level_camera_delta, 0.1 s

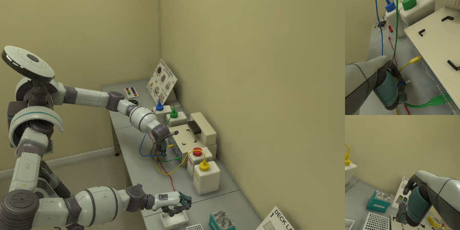R 46 1151 909, 54 84 3, 84 -54 6, 16, tips 24 33 133, 26 84 135, 8 54 93. L -65 1341 1503, 15 97 -18, 40 -23 -89, 0, tips 24 -44 133, 27 -72 136, 9 -56 78. Base. Camera 1394, 0 56 83, 100 0 0

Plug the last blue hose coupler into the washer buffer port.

R500500500500500500499t500500500i499500500m500499500 L532502511501500499500t503482490i504519489m500500500 B500500500
